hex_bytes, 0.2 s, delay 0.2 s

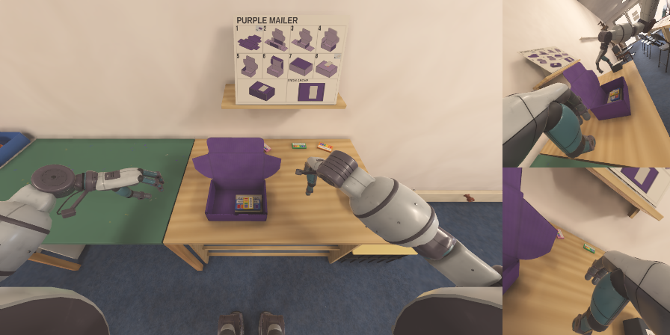R 243 606 430, 0 100 -1, 19 1 98, 84, tips 21 6 153, 30 110 154, 5 110 155. L -376 567 357, 34 93 17, -82 38 -44, 35, tips 22 -30 153, 30 -86 154, 6 -86 154. Base. Head 0 50. Camera 1542, 0 77 64, 100 0 0

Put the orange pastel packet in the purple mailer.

62F96880180D80083B4A3800800800800800800800800800800800800800800800B4E800800800800800800800800800800800800800800
